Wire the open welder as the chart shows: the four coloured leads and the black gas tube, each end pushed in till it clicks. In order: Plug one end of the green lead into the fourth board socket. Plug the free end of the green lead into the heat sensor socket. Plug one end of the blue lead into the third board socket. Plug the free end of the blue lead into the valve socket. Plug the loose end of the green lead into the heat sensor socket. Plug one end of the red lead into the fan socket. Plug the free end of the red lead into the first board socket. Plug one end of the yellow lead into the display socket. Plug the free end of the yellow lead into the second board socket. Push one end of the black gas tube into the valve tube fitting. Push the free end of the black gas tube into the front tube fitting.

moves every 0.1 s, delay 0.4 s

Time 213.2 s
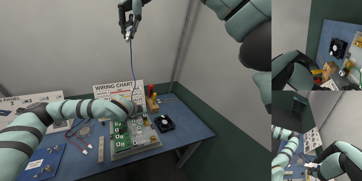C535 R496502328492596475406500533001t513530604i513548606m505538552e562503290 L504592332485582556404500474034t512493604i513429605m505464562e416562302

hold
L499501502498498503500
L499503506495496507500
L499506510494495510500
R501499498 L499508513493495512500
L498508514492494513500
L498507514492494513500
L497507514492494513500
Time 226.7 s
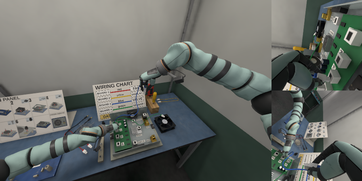C535 R512558338491598518401490507001t513530604i513548606m505538552e598539295 L467638340499581558409523466000t505468603i514452605m506462552e387592266

L501503499
L500504499
R500499499
hold
hold
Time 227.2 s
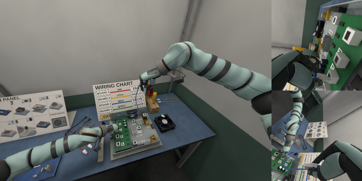C535 R512558338491598518401490507000t512530604i513548606m505538552e598539295 L467639340499581558409523466000t504467603i514452605m506462552e388592266

hold
L499500499
L499497499
L500495500
L501493499
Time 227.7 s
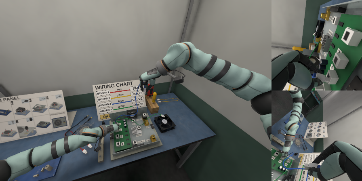C535 R512558338491598518401490507000t512530604i513548606m505538552e598539295 L467640340499581559409523466000t503466603i514452605m506462552e387593266

L501494498
hold
hold
hold
L501498500498498498500
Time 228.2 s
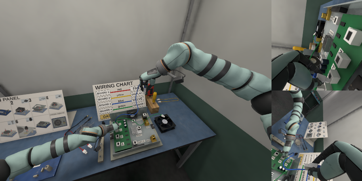C535 R512558338491598518401490507000t512530604i513548606m505538552e598539294 L467638340499581558409523466000t503467603i514453605m506462552e387591266

L501498500496496496500
L501499499495494494500
L501499499494493493500
L501499499493493493500
L501498500493493493500
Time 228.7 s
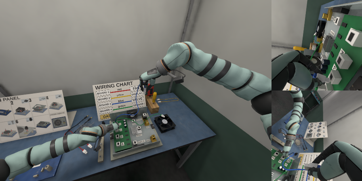C535 R512558338491598518401490507000t512530604i513548606m505538552e598539295 L467638340499583556410524464000t503467603i514453605m506462552e387592266

L500498500493493493500
L500499500493493493500
L501499500494494494500
L501499499495495495500
hold
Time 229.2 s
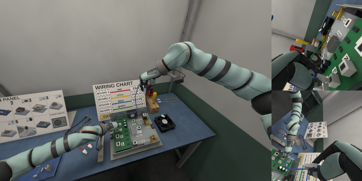C535 R512558338491598518401490507000t512530604i513548606m505538552e598539295 L467638340504589546419530449000t503467603i514453605m506462552e388594265

hold
L500498499
hold
hold
L501499499502498500500
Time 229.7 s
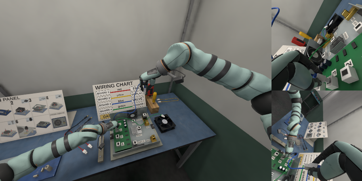C535 R512558338491598518401490507000t512530604i513548606m505538552e598539295 L467638340508592538427532440000t503467603i514453605m506462552e389596265

L501499498504495500500
L501498497506493501500
L501498498508492501500
Rt505526488 L502499498508492501500
L502499498508491501500
L501499498508491501500
L501499498508492501500
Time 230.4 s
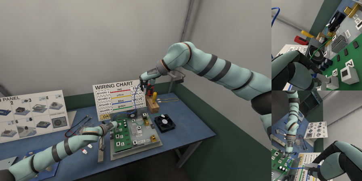C535 R512558338491598518401490507000t512530604i513548606m505538552e598539295 L468638340504589545431535437000t502467603i514454605m506462552e393604259

L501499498507493501500
L501499498505494501500
hold
L501499499501499500500
L500499499501500500500
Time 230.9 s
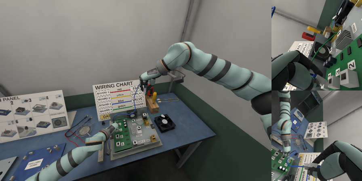C535 R512558338491598518401490507000t513530604i513548606m505538552e598539295 L468638340495582557441544432000t499466601i515458603m506462552e401615249

hold
hold
R498491498499501500500 L500495499
R496483497497501500500 L500490499
R494479495496502500500 L501486499500500501500e499493505
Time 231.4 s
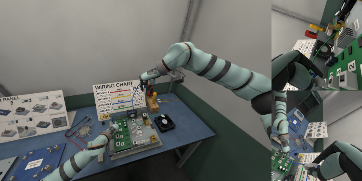C535 R512558338491598518401490507000t513530604i513548606m505538552e598539295 L468638340492580560444546431000t497464601i515460602m505462552e404617247

R494477494495503500500 L502485500499500502500
R493473494494503500500 L506484501497502504500
R492470494494503500500 L510485502494503507500
R492468494494503500500 L513484504492504510500
R493468494493504500500 L516483505491505512500t517479492i503517491
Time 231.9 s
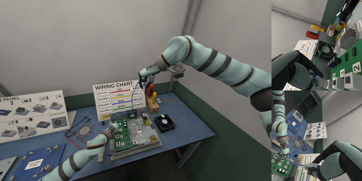C535 R510552337492599513401490511000t513530604i513548606m505538552e595534296 L468635340491580560443545431000t497464601i515460602m505462552e403616250

R493469494493504500500 L518483505491505513500
R493471494494503500500 L518483505491505514500
R492471493494503500500 L518483504490505514500
R491470493493504500500 L518484504490505513500
R491469493493504500500 L518484505491505513500
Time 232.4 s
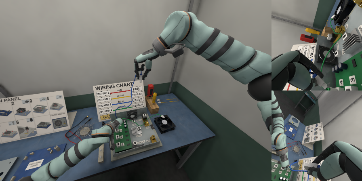C535 R505536334493600501402493518000t513530604i513548606m505538552e586524296 L474627342481585550432526431000t497463600i515461602m505462552e408611267

R491469494494503500500 L517484505491504513500
R491469493494503500500 L517484505491504513500
R492469493494504500500 L518484504491505513500
R494472494495503500500 L517484503491505513500
R494476495495503500500 L516485503491505513500
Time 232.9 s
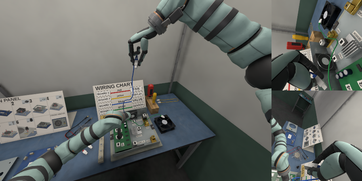C535 R501520331493599488403496525000t513530604i513548606m505538552e576514295 L483619345463585537423494436000t497462600i515463602m505462552e422603285

R494479495496503500500 L514487503492504511500
R495482496497502500500 L511489502494503508500t517480492
R497490497498501500500 L506493500t516489497i501506496m500501503
Lt516505503i498490502m500501505
R500498498 L500499499500500500500t514516505i497479504m500501508
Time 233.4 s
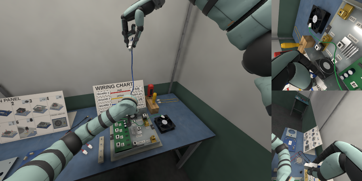C535 R496505328492597477405499531001t513530604i513548606m505538552e564504291 L492612348445579527423464447000t496462600i516463602m505462552e438593296

Lt514518504i497479503m500500508
Lt514514502i497483501m500500503
Lt506507501i499493500m500500502
Lt502502500i500499500
Lt500502500i501500500
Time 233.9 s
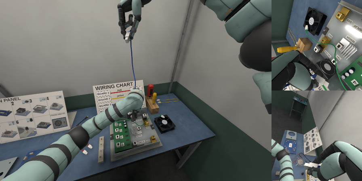C535 R495502327491596475405500532001t513530604i513548606m505538552e562503290 L494610348442577525424458450003t505472603i514449605m506463559e441591297

Lt499506500i500495500
Rt503526488 Li500494500
hold
hold
Lt500501500
